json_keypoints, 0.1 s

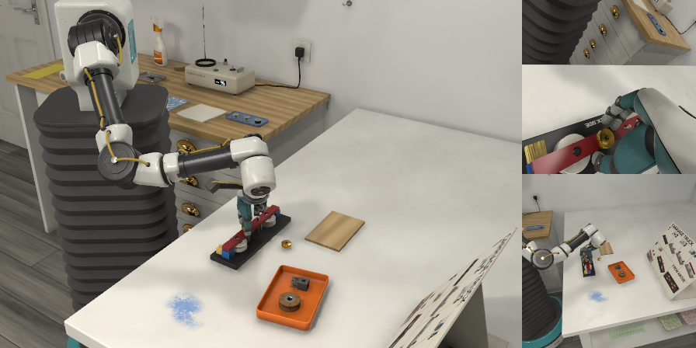R 380 -386 61, 0 0 -100, -10 100 0, 39, tips 16 20 124, 24 74 125, 6 74 125, -10 40 66, -22 39 60. Base. Camera 364 -1542 825, 4 88 -47, 100 -4 1
{"arm": {"points": [380.8, -386.5, 181.3, 383.0, -415.3, 61.2, 377.4, -356.9, 61.5], "thumb": [15.5, 20.1, 124.1], "index": [23.5, 73.6, 125.4], "middle": [6.1, 73.9, 125.4], "ring": [-9.7, 39.9, 66.0], "little": [-21.5, 38.8, 59.7]}, "base": [0.0, 0.0, 0.000]}

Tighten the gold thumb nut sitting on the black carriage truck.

{"arm": {"points": [380.9, -386.4, 181.3, 382.6, -412.3, 61.2, 377.8, -360.2, 61.3], "thumb": [14.5, 24.1, 124.2], "index": [23.5, 68.6, 125.4], "middle": [6.1, 68.9, 125.4], "ring": [-9.8, 39.8, 66.0], "little": [-21.4, 38.8, 59.8]}, "base": [0.2, -0.1, 0.000]}
